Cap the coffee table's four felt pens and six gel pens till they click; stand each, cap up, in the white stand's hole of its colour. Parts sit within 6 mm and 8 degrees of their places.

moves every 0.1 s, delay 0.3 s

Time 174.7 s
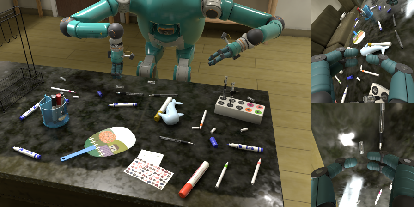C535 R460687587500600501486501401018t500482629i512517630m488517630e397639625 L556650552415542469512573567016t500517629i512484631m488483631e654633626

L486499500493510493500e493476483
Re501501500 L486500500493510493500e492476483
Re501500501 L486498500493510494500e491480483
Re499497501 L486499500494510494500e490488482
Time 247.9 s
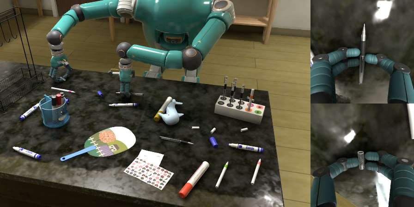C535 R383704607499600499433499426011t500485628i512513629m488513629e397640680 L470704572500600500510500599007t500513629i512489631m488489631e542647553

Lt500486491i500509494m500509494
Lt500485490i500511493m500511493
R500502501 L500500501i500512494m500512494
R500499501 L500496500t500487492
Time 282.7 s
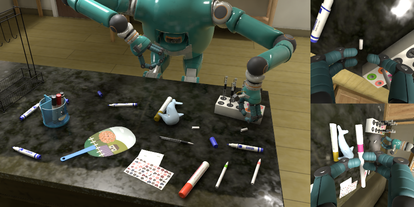C535 R509648542569571485569429485003t500488628i512508630m488508630e413593599 L597688504500600500466500594018t500518630i512483631m488483631e643636563

L500524499499500500500
L500519499
L500513499
L501508500
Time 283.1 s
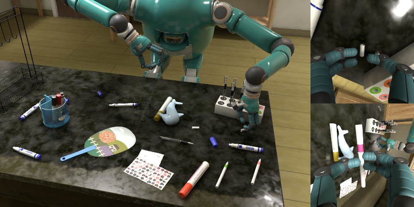C535 R509648542569571485569429485003t500488628i512508630m488508630e413593599 L597699503500600501466500594018t500518630i512483631m488483631e641641563

L501505500t500495500i500505500m500505500
L501505501
L500506501i500505500m500505500
Lt500497500i500505500m500505500
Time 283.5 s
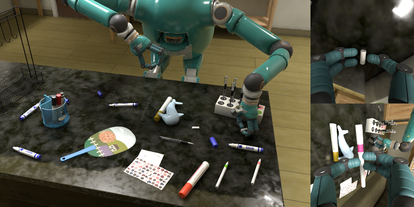C535 R509648542569571484569429485003t500488628i512508630m488508630e413593599 L597704503500600499466500594018t500518629i512483631m488483630e641642563

hold
Lt500502500i500499500m500499500
Lt500496497i500503498m500503498
Lt500490494i500508496m500508496
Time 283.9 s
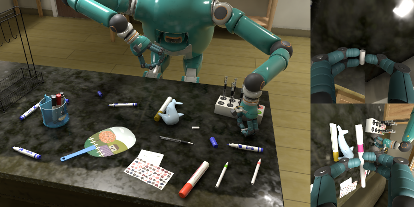C535 R509648542569571484569429485003t500488628i512508630m488508630e413593599 L597704503500600499466501594008t500513629i512488630m488488630e641642563

Lt500486491i500512494m500512494
L500503502t500488493i500511495m500511495
L500500502t500487493i500512495m500512495
Rt500514491i500487491 L500493502
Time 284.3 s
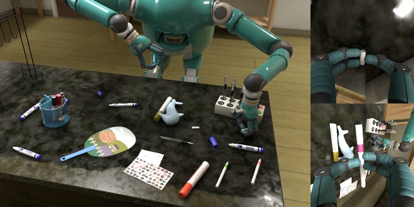C535 R509648542569571485569429485003t500488628i512508630m488508630e413593599 L597704503500600499466501594005t500511627i512489629m488489629e641642563

L500483501
L501468501t500487491i500511494
L501454502
L500446503
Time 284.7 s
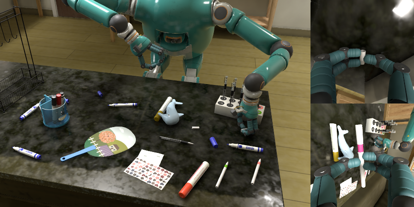C535 R509648542569571485569429485003t500488628i512508630m488508630e413593599 L597702503500600500466500594004t500511628i512490629m488491629e642641563

L500446503
L500455502t500485490i500513493m500512493
L500469500
L500483500i500511495m500513493
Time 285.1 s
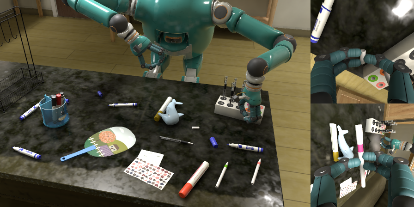C535 R509648542569571485569429485003t500488628i512508630m488508630e413593599 L597682504500600499466501594003t500511628i512491629m488491630e644631563

L501493500
hold
L500500500
hold
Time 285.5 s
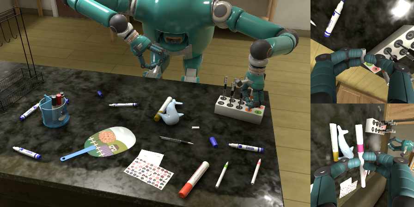C535 R509648542569571485569429485003t500488628i512508630m488508630e413593599 L597671505500600499466501594003t500512630i512492629m488491630e643628562

B500500498
Lt500483487i500510496 B499501492
B498503482
B496505472
B495507463
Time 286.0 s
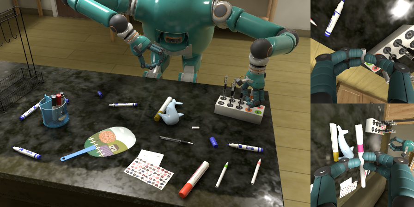C535 R508648542569571484569429485003t500488628i512508630m488508630e412593600 L597670504500600500466500594003t500512630i512492629m488491630e642628561

B494508455
B494509448
B493510441
B492512434
